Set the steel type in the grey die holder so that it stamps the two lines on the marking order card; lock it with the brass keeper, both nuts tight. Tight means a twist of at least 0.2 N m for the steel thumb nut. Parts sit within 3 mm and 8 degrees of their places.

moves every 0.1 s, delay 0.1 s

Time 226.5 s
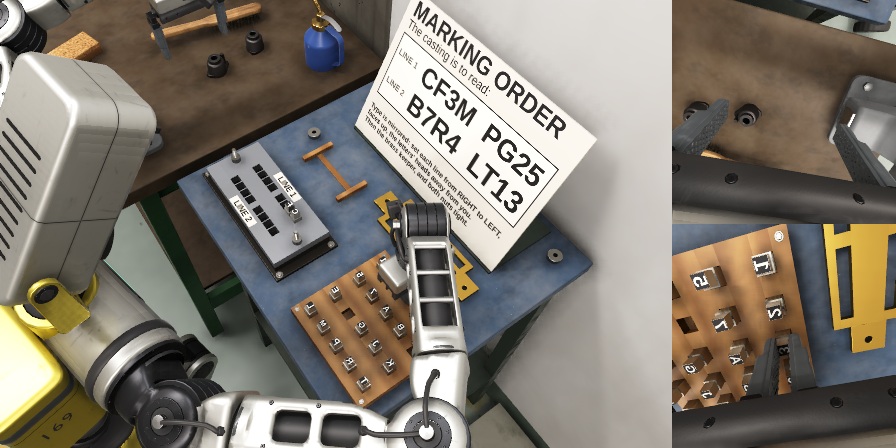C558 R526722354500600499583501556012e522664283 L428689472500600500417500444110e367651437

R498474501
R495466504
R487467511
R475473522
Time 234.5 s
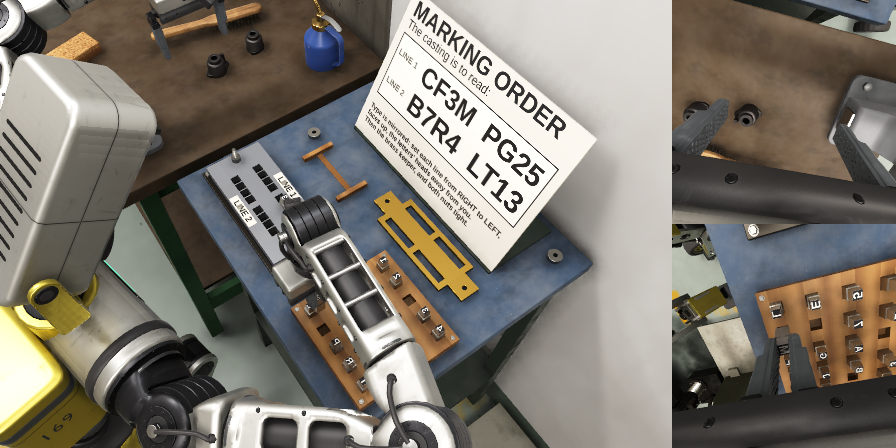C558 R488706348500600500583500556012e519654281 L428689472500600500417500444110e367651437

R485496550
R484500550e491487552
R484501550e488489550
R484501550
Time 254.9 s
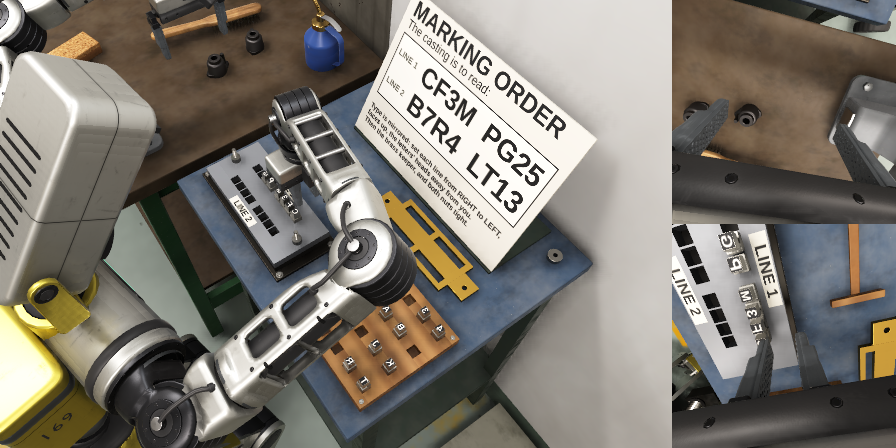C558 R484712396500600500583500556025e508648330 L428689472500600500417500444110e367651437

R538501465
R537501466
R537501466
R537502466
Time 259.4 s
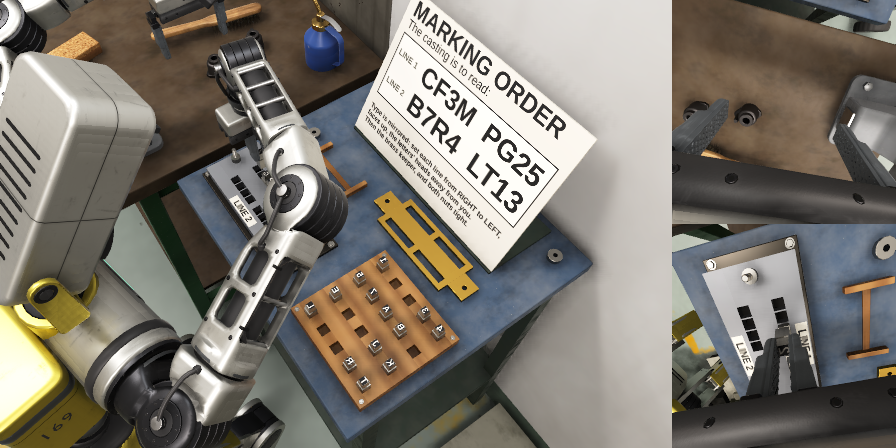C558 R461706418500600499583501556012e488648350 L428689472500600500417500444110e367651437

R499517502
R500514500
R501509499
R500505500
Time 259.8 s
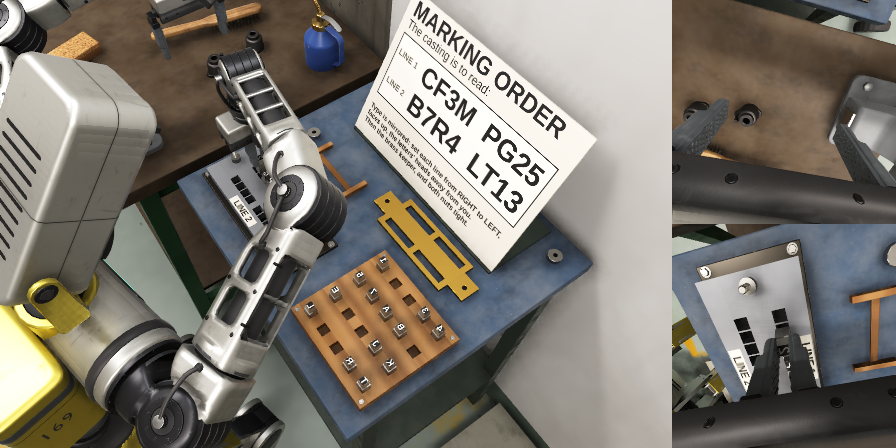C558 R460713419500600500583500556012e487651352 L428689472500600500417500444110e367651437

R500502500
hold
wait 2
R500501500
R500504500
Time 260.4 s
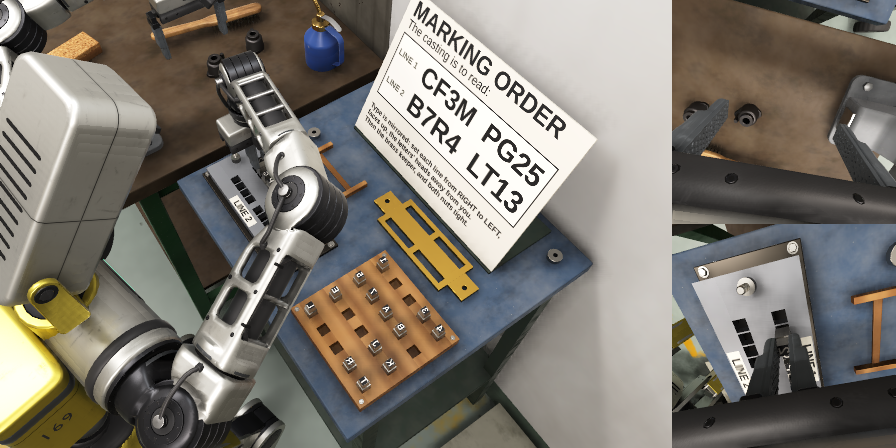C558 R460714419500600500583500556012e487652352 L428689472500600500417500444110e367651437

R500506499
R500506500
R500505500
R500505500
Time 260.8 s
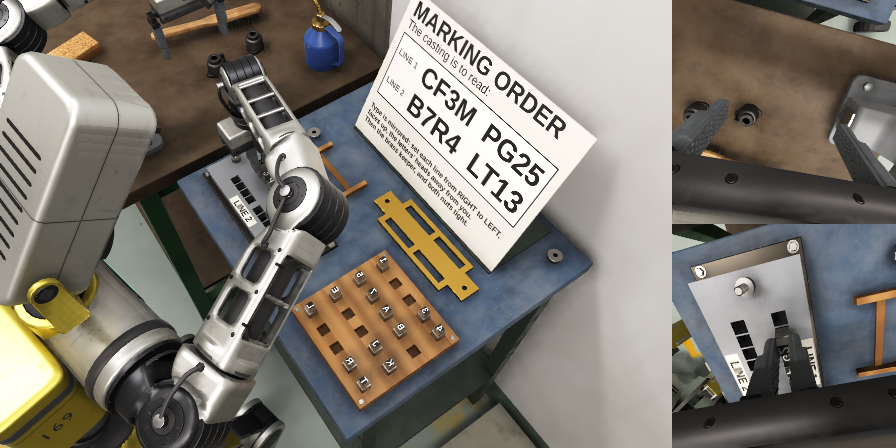C558 R460716419500600500583500556012e488653352 L428689472500600500417500444110e367651437

R500506500
R500506500
R500505500
R500503500
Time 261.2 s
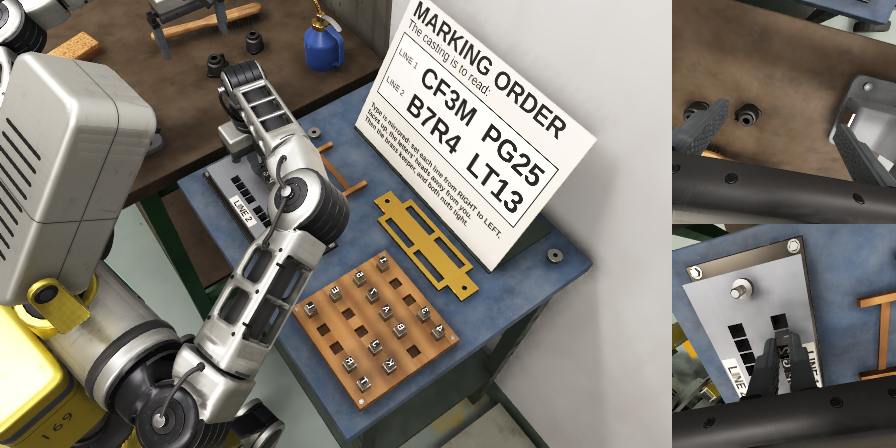C558 R460718418500600500583500556012e488654353 L428689472500600500417500444110e367651437

hold
hold
R500501500500500500514
R500501500500500500513
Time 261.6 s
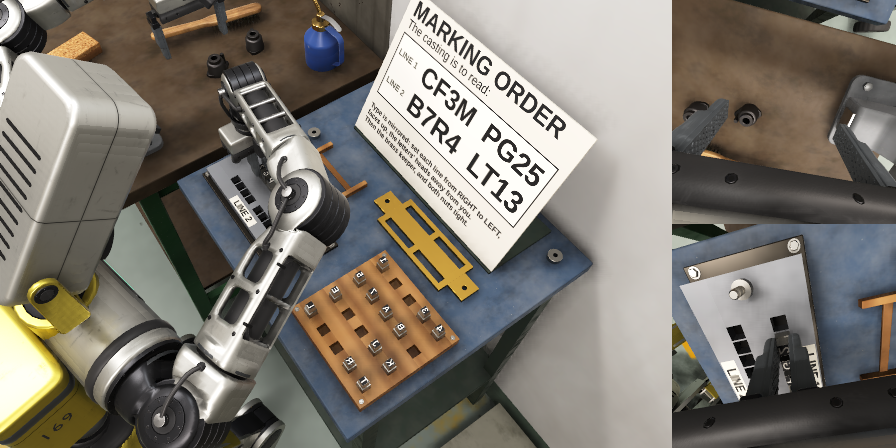C558 R460719418500600500583500556012e488654353 L428689472500600500417500444110e367651437

hold
hold
R500499500
R500490500
R501479499
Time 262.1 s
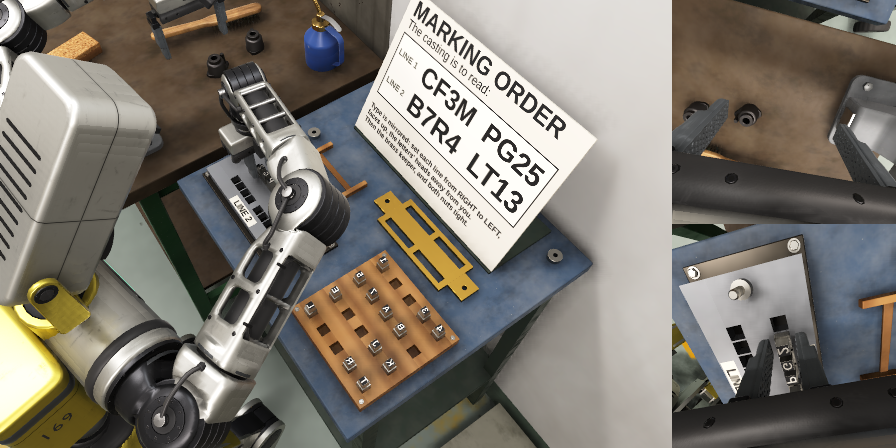C558 R460719418500600499583500556025e488654353 L428689472500600500417500444110e367651437

R509478490
R518485478
R527493467
R531499462e532489463
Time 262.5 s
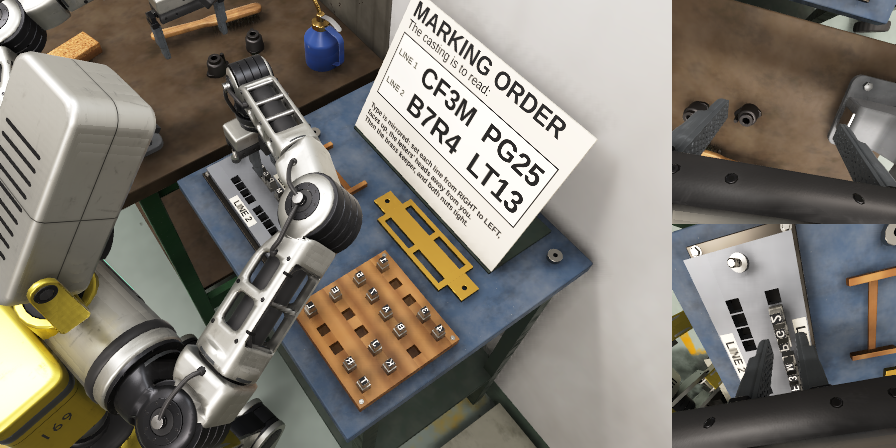C558 R464712414500600500583500556025e492650348 L428689472500600500417500444110e367651437

R534502459
R534502458
R534502457
R534501457
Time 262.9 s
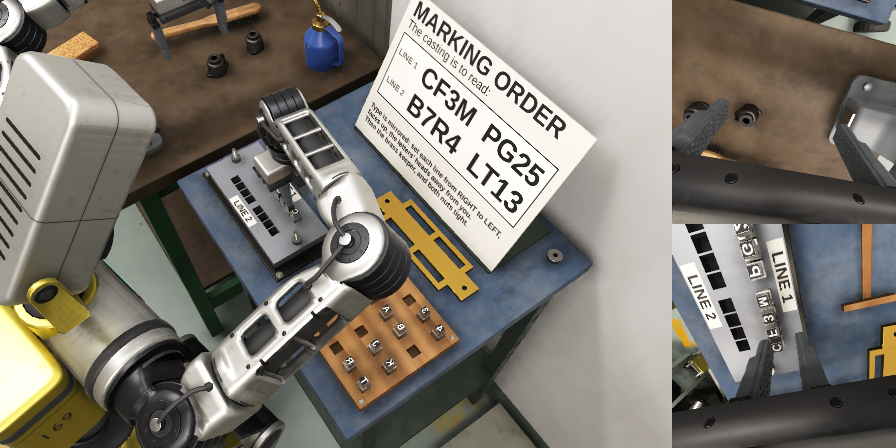C558 R480712395500600500583500556025e506647331 L428689472500600500417500444110e367651437

R534502458
R534503458e517503453
R534502458
R533501459
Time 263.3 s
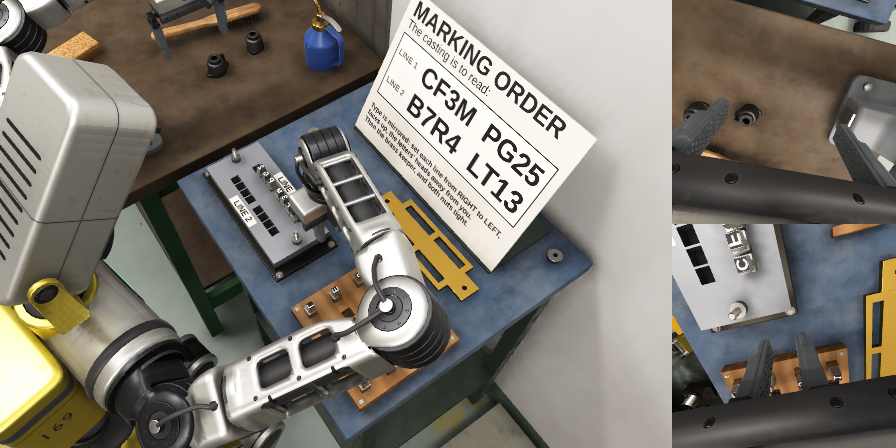C558 R494713377500600500583500556025e516648311 L428689472500600500417500444110e367651437

R528508465
R522516473
R512515485
R505506495
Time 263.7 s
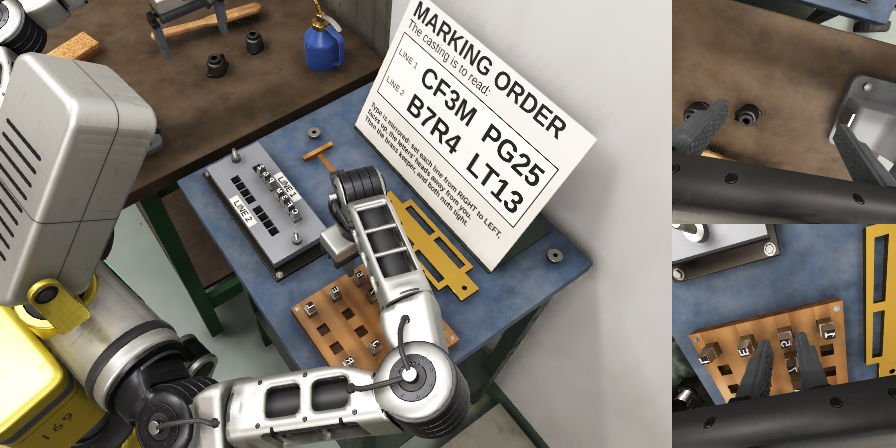C558 R505716365500600500583500556025e520653294 L428689472500600500417500444110e367651437

hold
R500500500
hold
R500505500
R500512500
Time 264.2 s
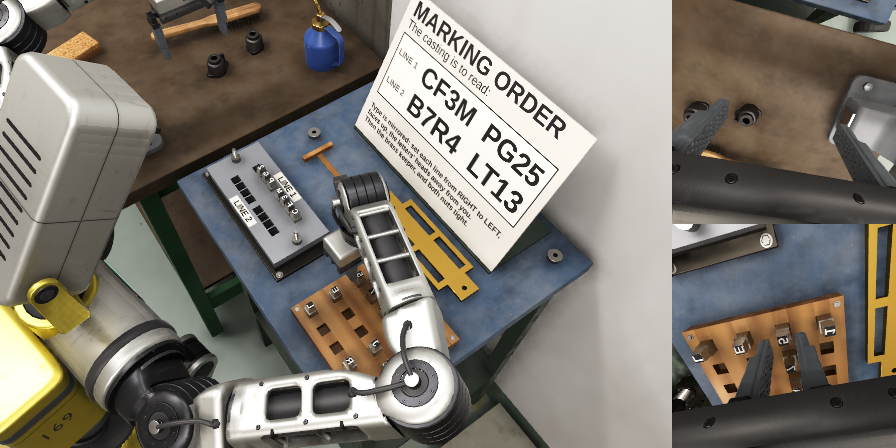C558 R506717363500600500583500556025e520654293 L428689472500600500417500444110e367651437

R499513500
R499509499
R500504500
hold
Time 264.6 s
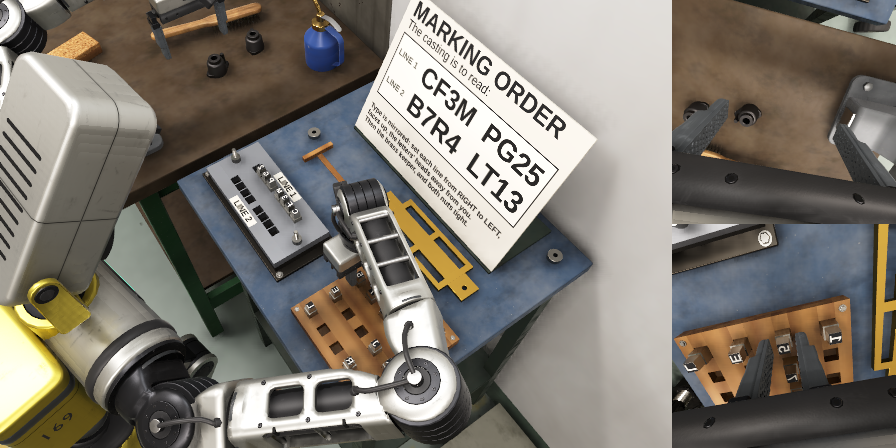C558 R506722363500600499583501556025e521655294 L428689472500600500417500444110e367651437

hold
R500500500500500500475
hold
hold
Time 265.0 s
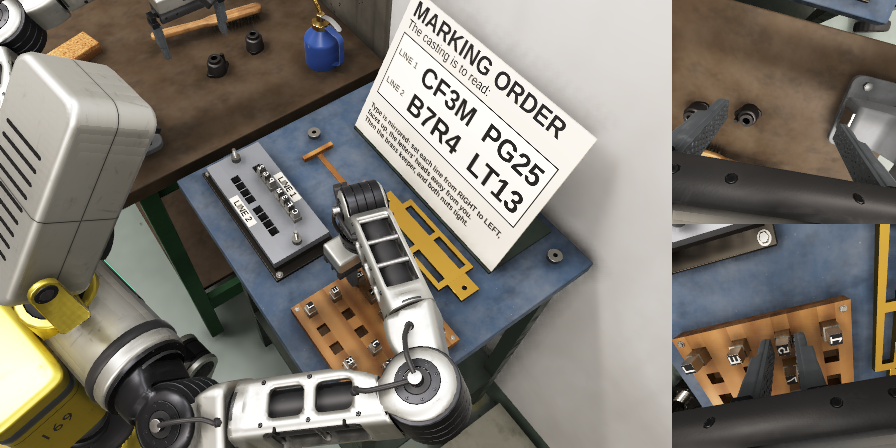C558 R506722363500600500583500556012e521656294 L428689472500600500417500444110e367651437

hold
R500499500
R500492500e498494498
R500481500e496489498
R498471503
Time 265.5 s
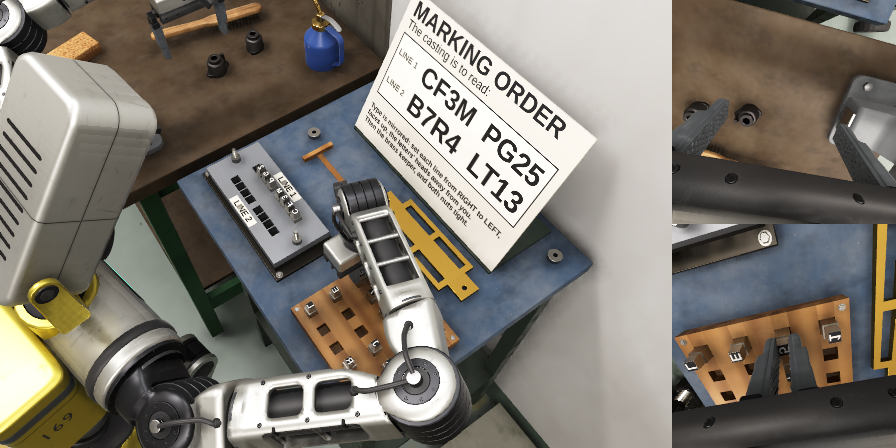C558 R506721363500600500583501556012e521655293 L428689472500600500417500444110e367651437

R495466506
R486469517
R477476529
R471486537
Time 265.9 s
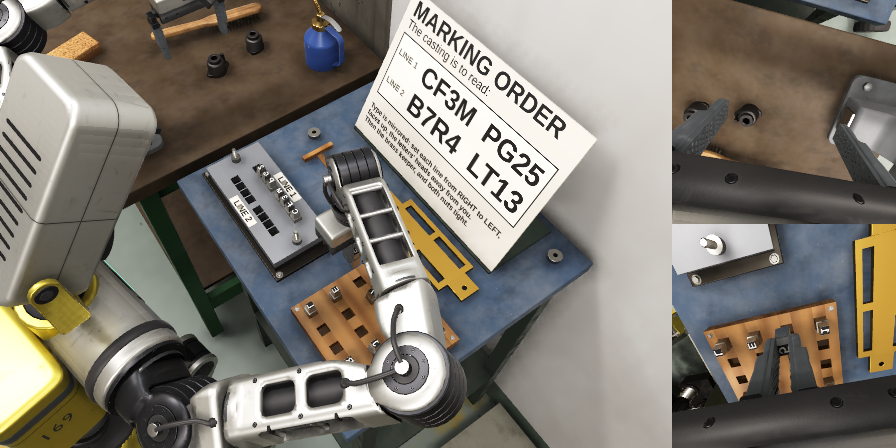C558 R502707368500600500583500556012e518649296 L428689472500600500417500444110e367651437

R470495539e487489542
R470500539e485492543
R469501539e483494542
R469500539
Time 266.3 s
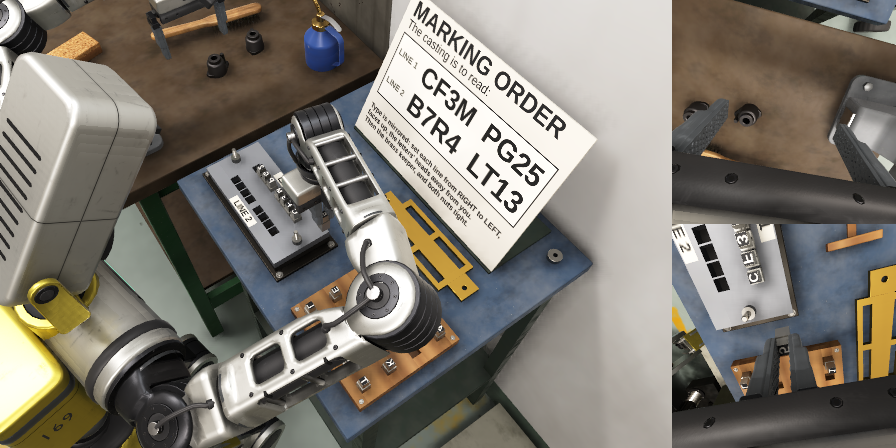C558 R491705382500600499583501556012e513644314 L428689472500600500417500444110e367651437

R468500539
R469500539
R469499539
R469499540
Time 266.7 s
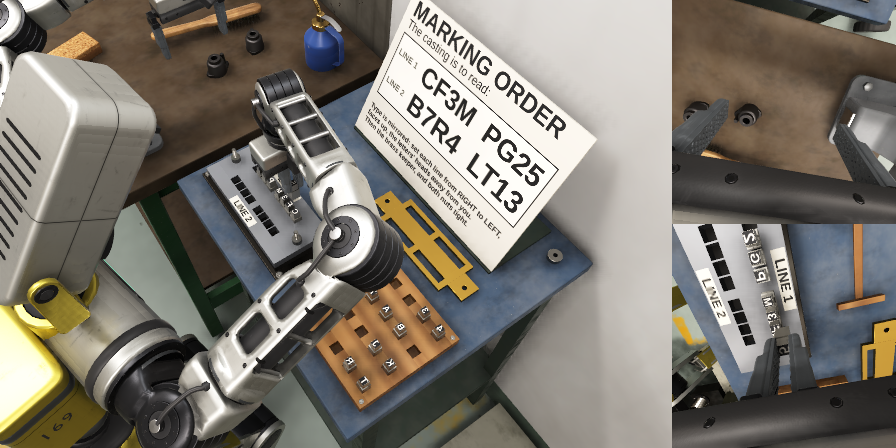C558 R477705399500600499583501556012e503644332 L428689472500600500417500444110e367651437

R469499539
R471499536
R474500533
R481504524
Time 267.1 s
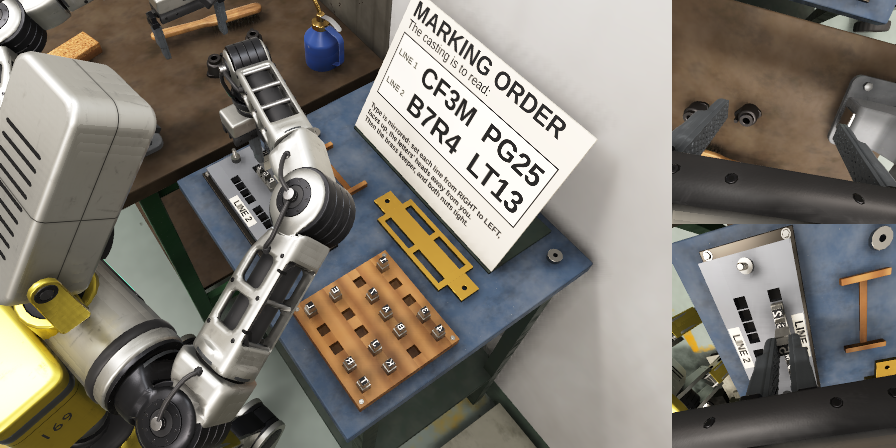C558 R462704417500600499583501556012e490647348 L428689472500600500417500444110e367651437

R488509515
R495514507
R499518503e499505503
R501516501
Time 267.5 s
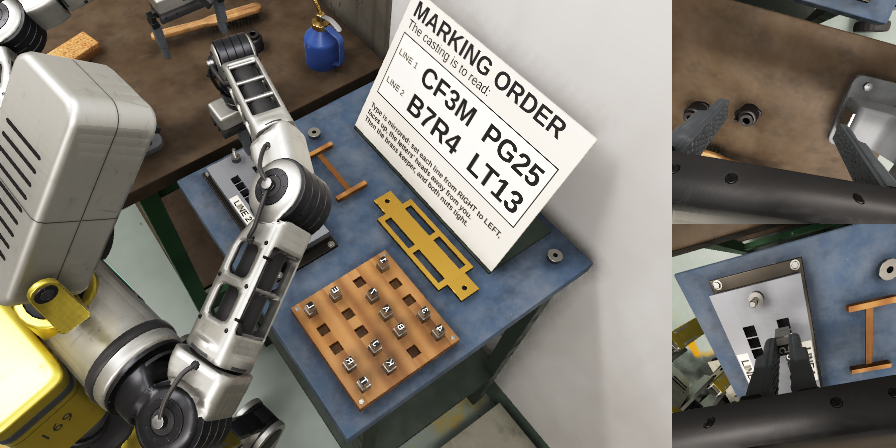C558 R458709423500600499583500556012e482651355 L428689472500600500417500444110e367651437

R500511500
R500506499
hold
hold
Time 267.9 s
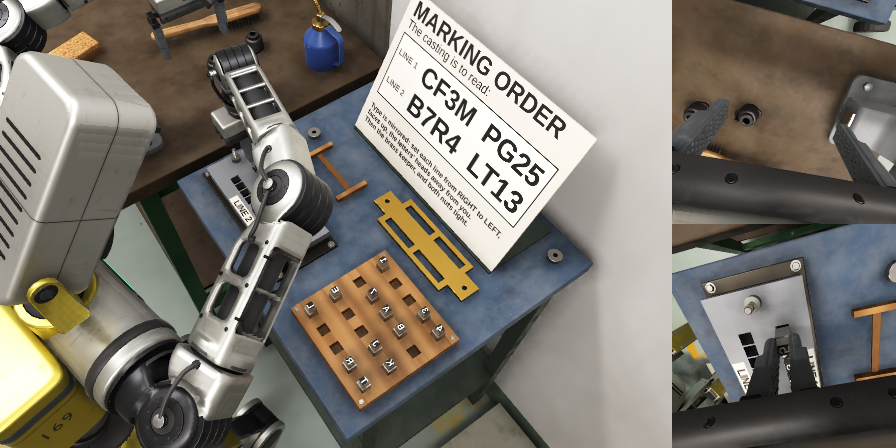C558 R458713422500600499583500556012e483652355 L428689472500600500417500444110e367651437

hold
R500500500
R500502500
R500504500
R500506500
R500506500
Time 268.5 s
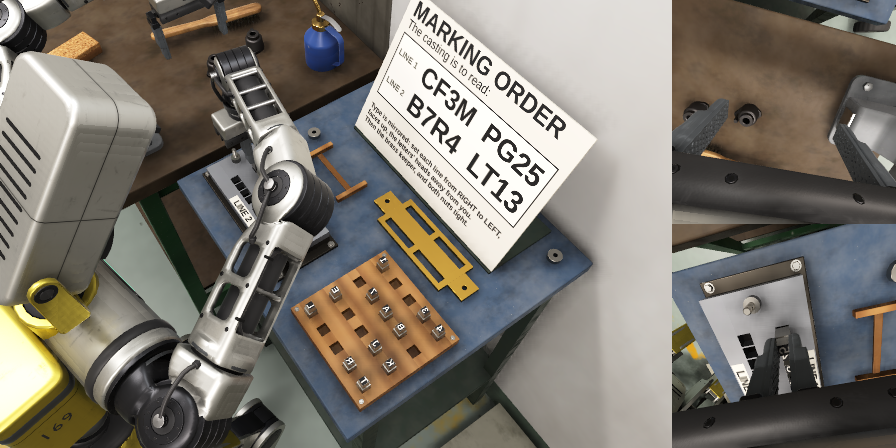C558 R458715422500600500583500556012e483653355 L428689472500600500417500444110e367651437

R501506500
R500506500
R500506500
R500506500
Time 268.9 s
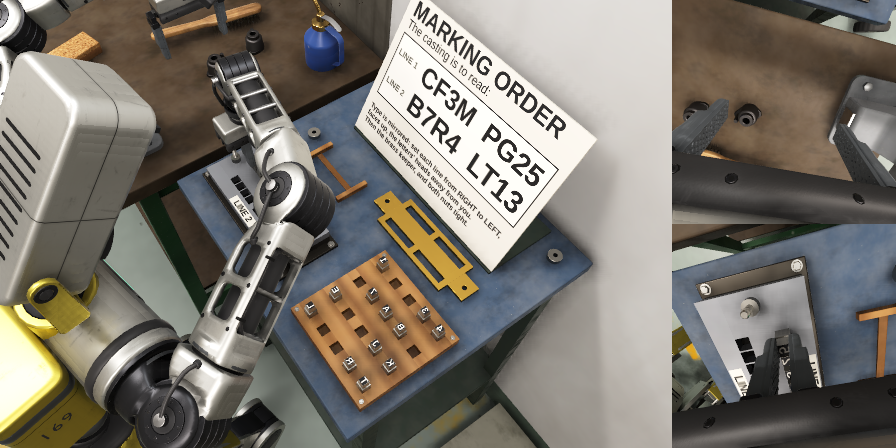C558 R458717422500600499583500556012e483654356 L428689472500600500417500444110e367651437

R500505500
R500503500
hold
hold
R500501500500500500515
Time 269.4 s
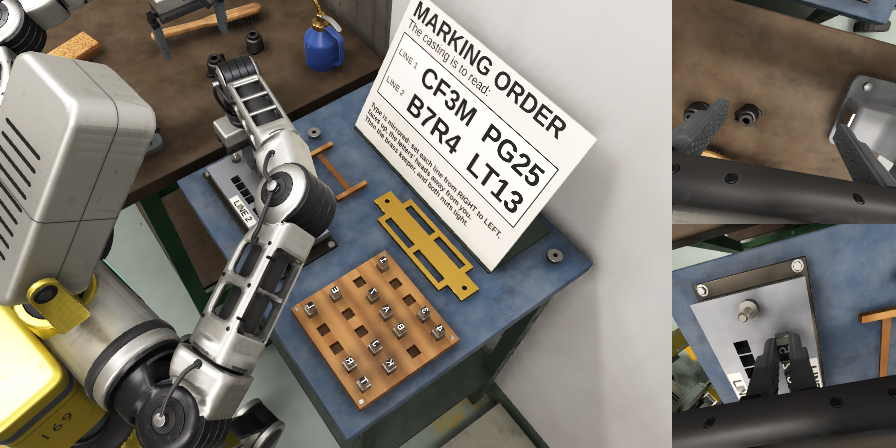C558 R458719422500600500583500556012e484655356 L428689472500600500417500444110e367651437

R500501500500500500513
hold
hold
R500497500
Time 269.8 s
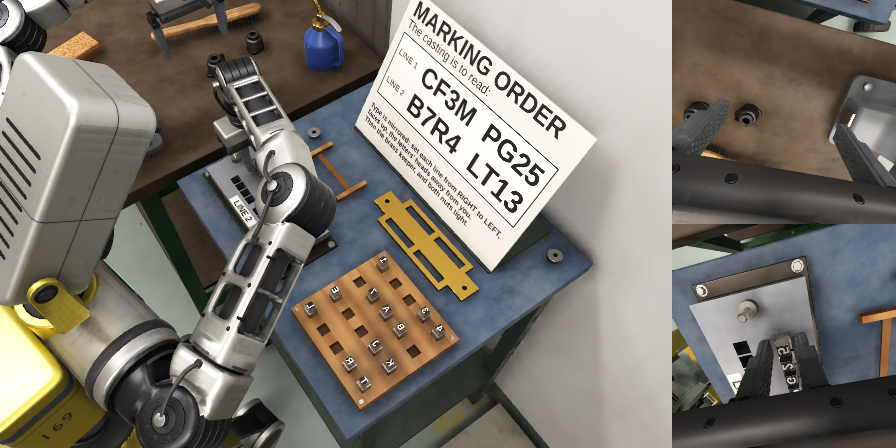C558 R458719422500600500583500556025e484655356 L428689472500600500417500444110e367651437

R500487500
R502478497
R511480486
R520488474
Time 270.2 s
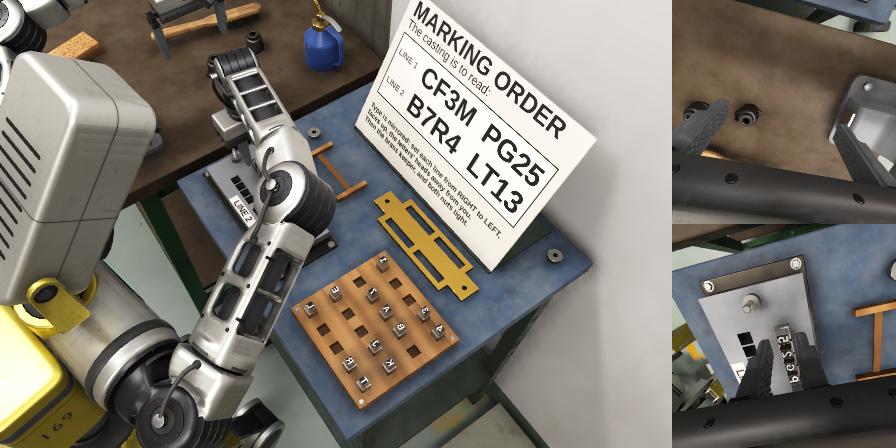C558 R458713421500600500583500556025e484653355 L428689472500600500417500444110e367651437

R528496465
R531499460
R532501458e533490460
R532501458
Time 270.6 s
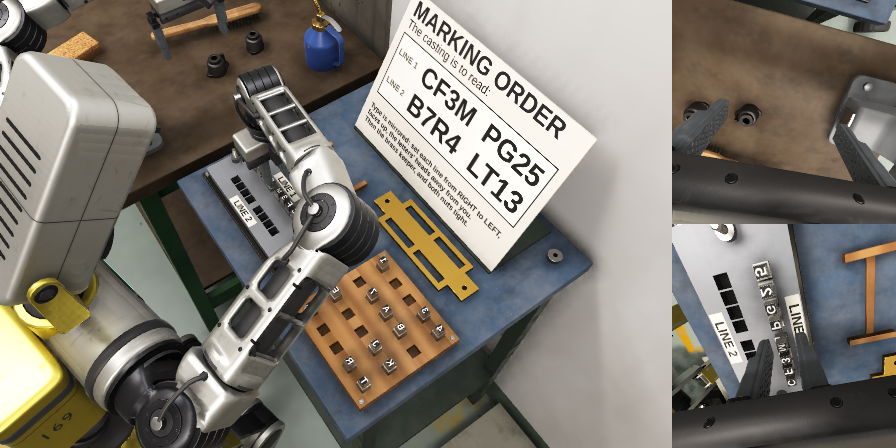C558 R469711409500600500583500556025e497648343 L428689472500600500417500444110e367651437

R532501457
R533501457
R533502457
R532502457e519502453
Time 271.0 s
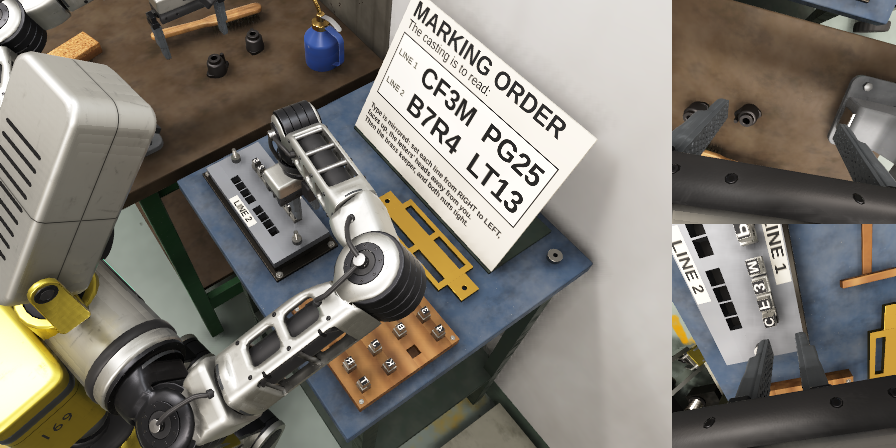C558 R484712388500600500583500556025e509646324 L428689472500600500417500444110e367651437

R532502457e516503452
R533501457e513506452
R533501458
R533502459
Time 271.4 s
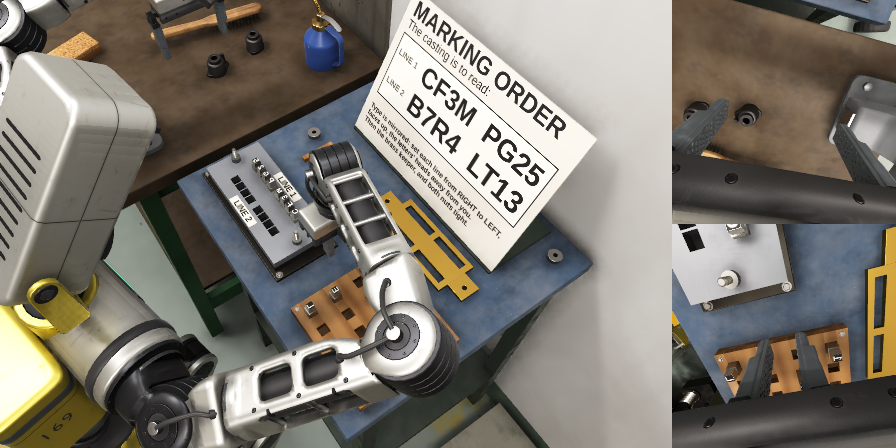C558 R498712370500600500583500556025e517648304 L428689472500600500417500444110e367651437

R532502459
R532501458
R531500458e498515455
R529502460e496517458
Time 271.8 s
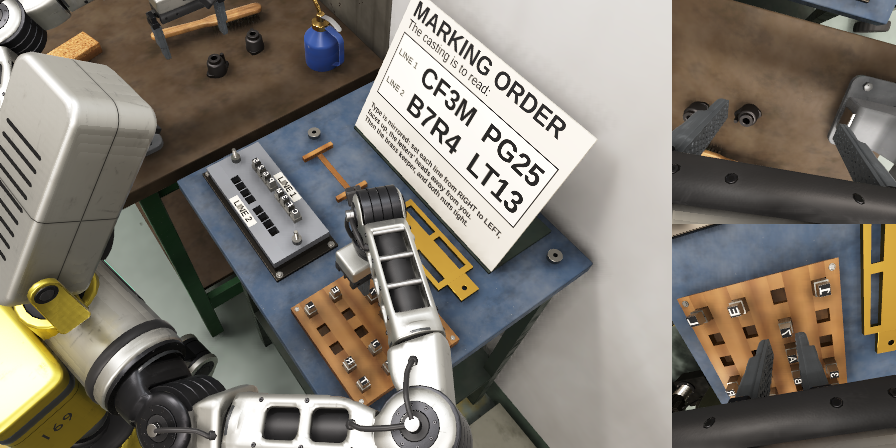C558 R512713353500600500583500556025e520654283 L428689472500600500417500444110e367651437

R525510467e496518467
R518517476e497516477
R509512488
R503504496
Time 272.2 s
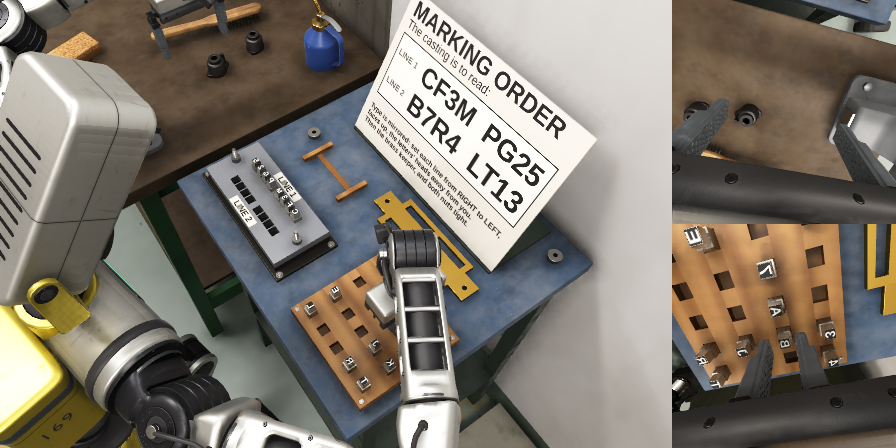C558 R521717341500600500583500556025e518662268 L428689472500600500417500444110e367651437

hold
hold
R500507500
R500512500
R500512500
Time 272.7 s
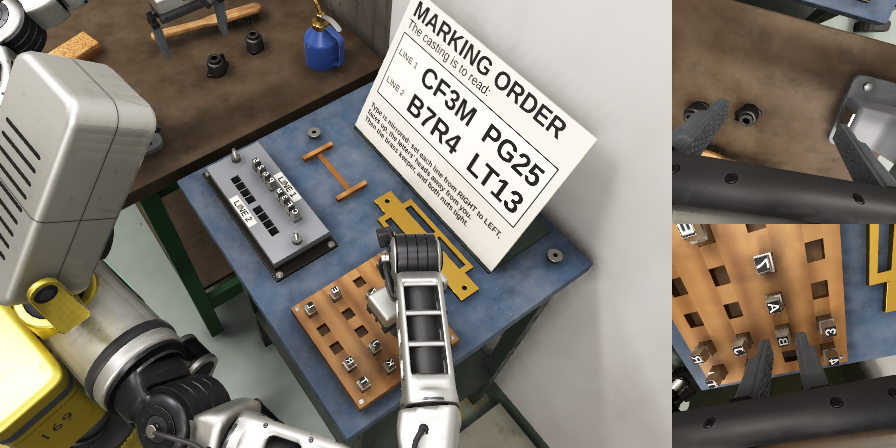C558 R522719340500600500583500556025e518663268 L428689472500600500417500444110e367651437

R500507500
hold
R500501500
R500500500500500500475
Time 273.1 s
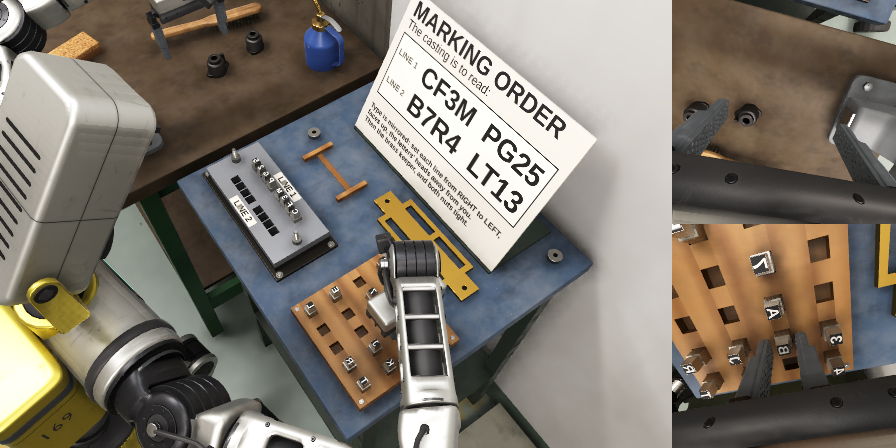C558 R522722340500600499583500556025e518664268 L428689472500600500417500444110e367651437

hold
hold
hold
R500498500
R500490500
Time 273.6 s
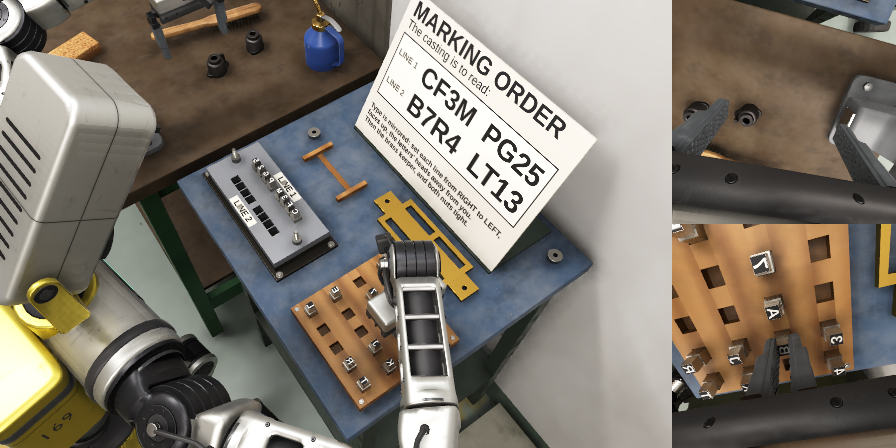C558 R522722340500600499583501556012e518664268 L428689472500600500417500444110e367651437

R500479501
R497470503
R492466507
R482469517e499478515
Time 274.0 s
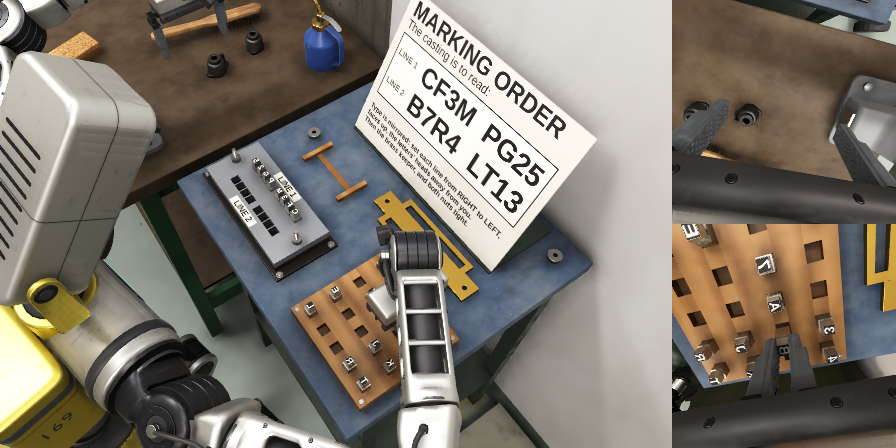C558 R521715340500600500583500556012e518662268 L428689472500600500417500444110e367651437

R471477527
R462488534
R458496537
R457500538e497478543
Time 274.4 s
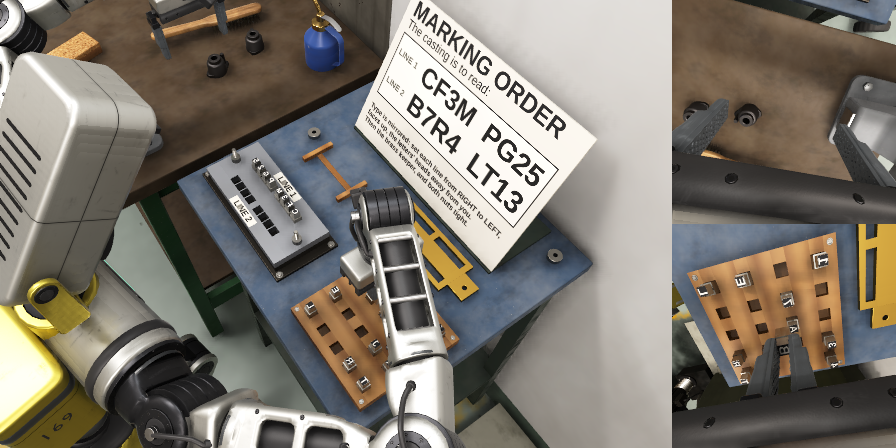C558 R510705350500600499583500556012e518652279 L428689472500600500417500444110e367651437

R457501538
R457501538
R457501538
R457500538e484487549
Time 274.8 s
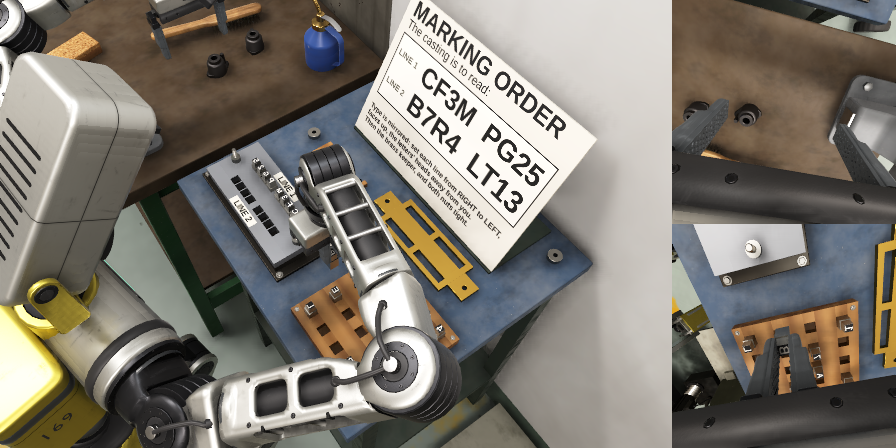C558 R492705366500600499583500556012e516644298 L428689472500600500417500444110e367651437

R458500538e481488547
R462500534e481492542
R469501528e483496534
R479504519
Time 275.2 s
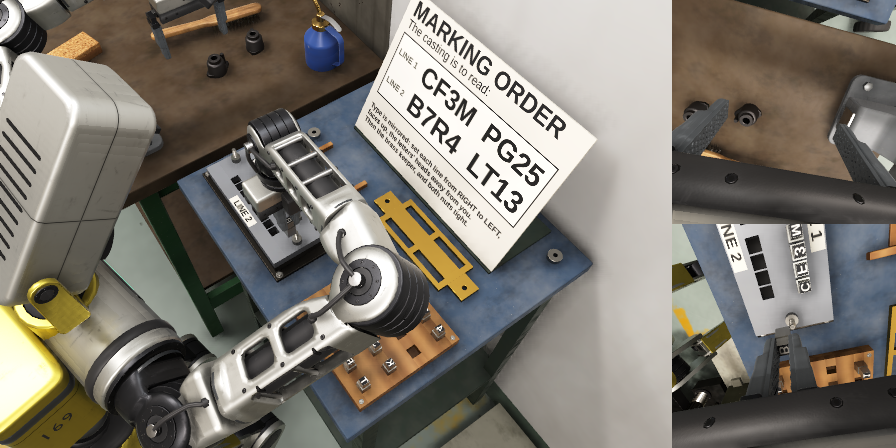C558 R474705381500600499583501556012e508639319 L428689472500600500417500444110e367651437

R487510511
R494515505
R499517502
R500514500
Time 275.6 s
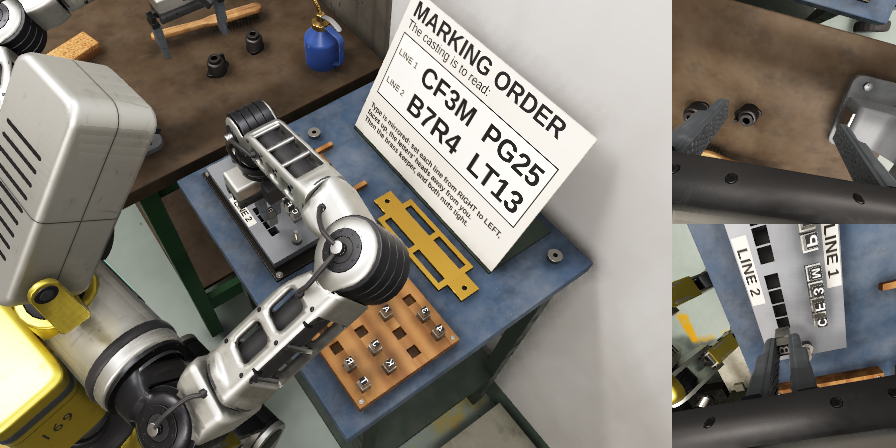C558 R467709387500600499583501556012e504640326 L428689472500600500417500444110e367651437

R500510500
R500505500
hold
hold
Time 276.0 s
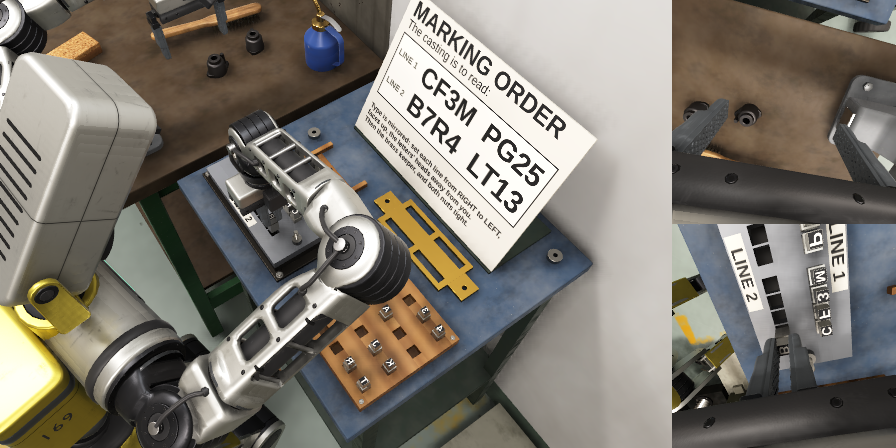C558 R468713387500600499583500556012e505642328 L428689472500600500417500444110e367651437

hold
R500500500
R500502500
R500504500
R500505500
R500506500
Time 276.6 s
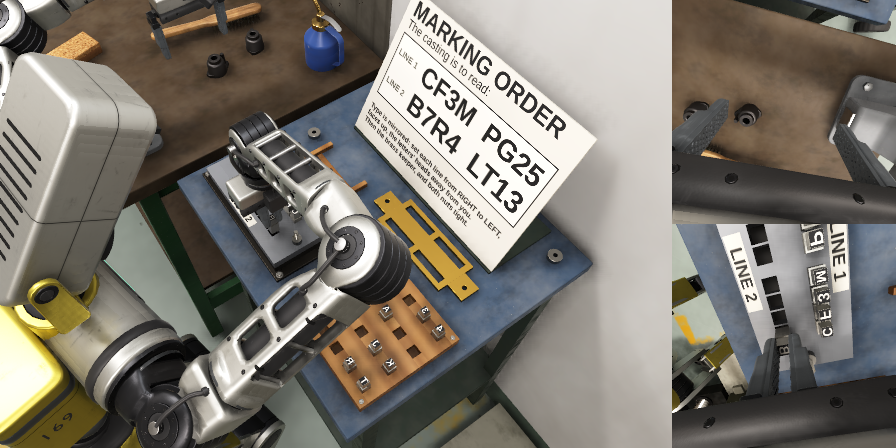C558 R468714387500600500583500556012e505642328 L428689472500600500417500444110e367651437

R500506499
R500506500
R500506500
R500505500
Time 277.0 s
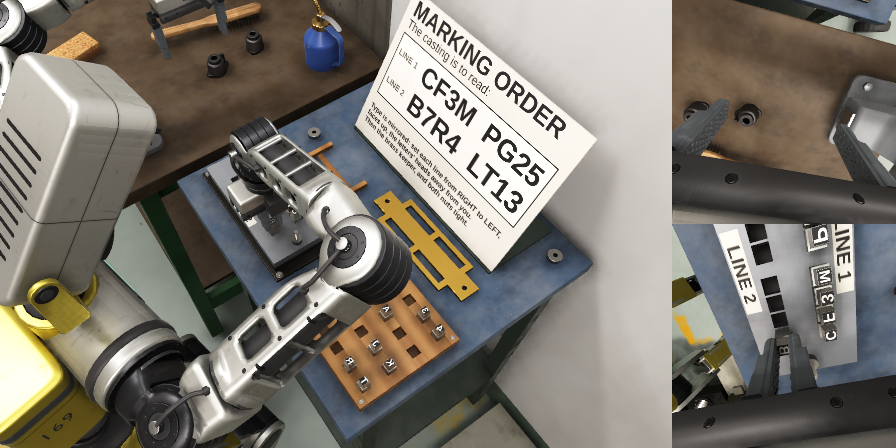C558 R467717387500600499583501556012e505643328 L428689472500600500417500444110e367651437

R500504500
hold
R500501500
hold
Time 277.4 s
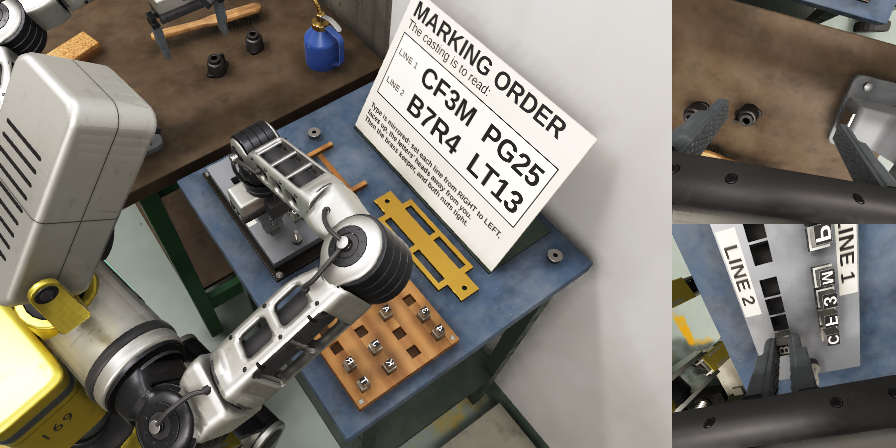C558 R467718387500600499583501556012e506644329 L428689472500600500417500444110e367651437

hold
R500500500500500500514
R500500500500500500513
hold
hold
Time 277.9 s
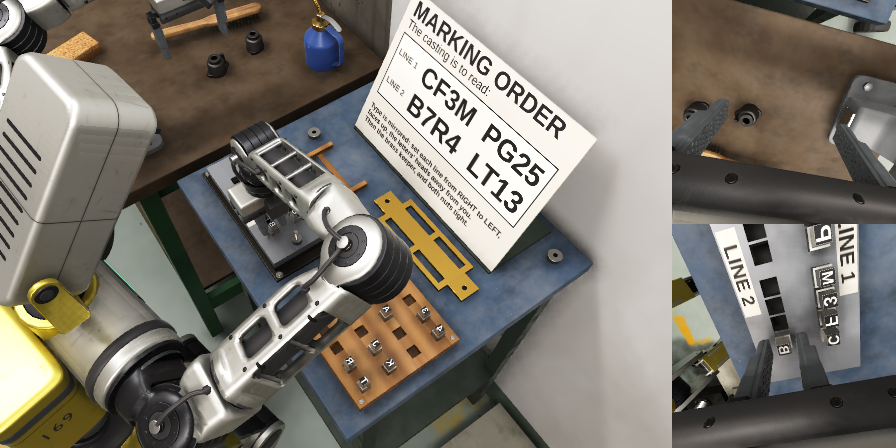C558 R467719387500600499583500556025e506644329 L428689472500600500417500444110e367651437

R500496500
R500486500
R505479497
R518482488e507492478
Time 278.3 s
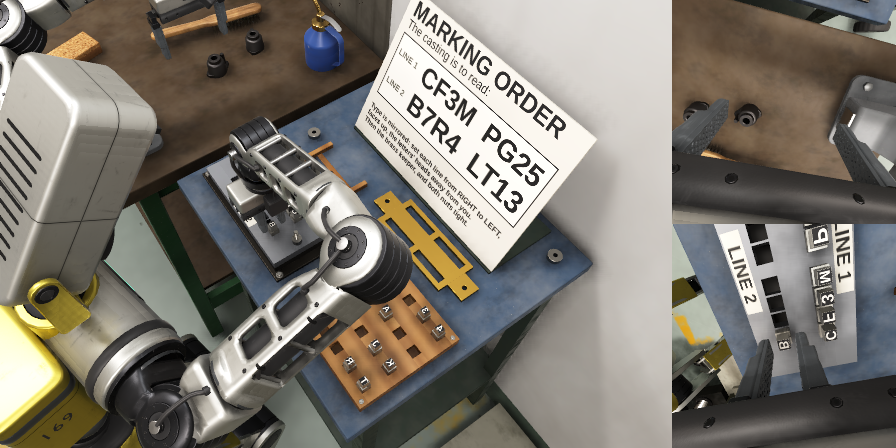C558 R467715387500600500583501556025e505643328 L428689472500600500417500444110e367651437

R529490479
R535497474
R537502473
R537503473
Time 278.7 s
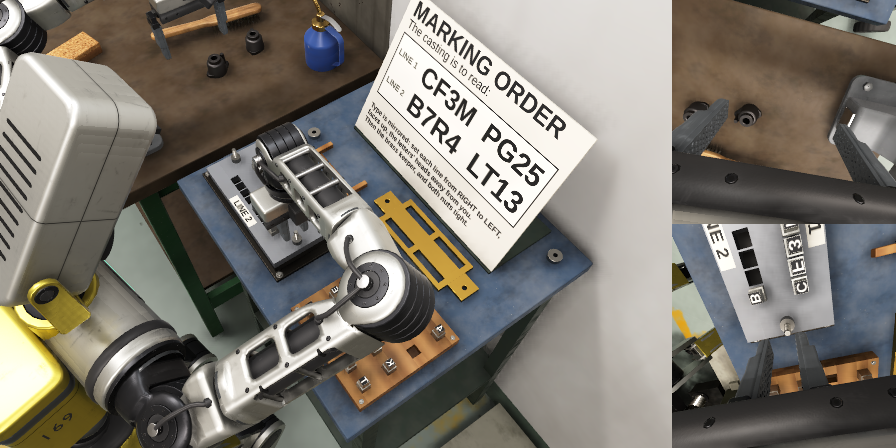C558 R480711378500600500583500556025e511642316 L428689472500600500417500444110e367651437

R537502473
R537501473e510508462
R538502472e508509462
R537502472e506511463
